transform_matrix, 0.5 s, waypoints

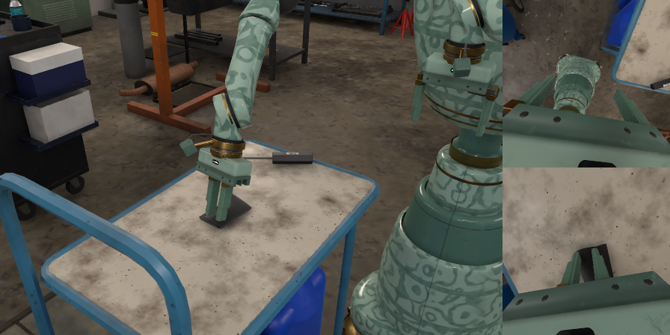R 583 -365 789, 33 2 -94, -17 -98 -8, 22. L 284 -28 969, 0 0 -100, 0 -100 0, 110. Camera 1173 146 1353, -70 -50 -51, -58 81 0
right matrix: 0.929 -0.165 0.332 0.583 -0.182 -0.983 0.020 -0.365 0.323 -0.079 -0.943 0.789; gripper: 0.022
left matrix: 1.000 0.000 -0.001 0.284 0.000 -1.000 0.000 -0.028 -0.001 0.000 -1.000 0.969; gripper: 0.110

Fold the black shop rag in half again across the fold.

right matrix: 0.927 -0.165 0.337 0.582 -0.182 -0.983 0.019 -0.370 0.328 -0.079 -0.941 0.777; gripper: 0.031
left matrix: 1.000 0.000 0.000 0.284 0.000 -1.000 0.000 -0.028 0.000 0.000 -1.000 0.969
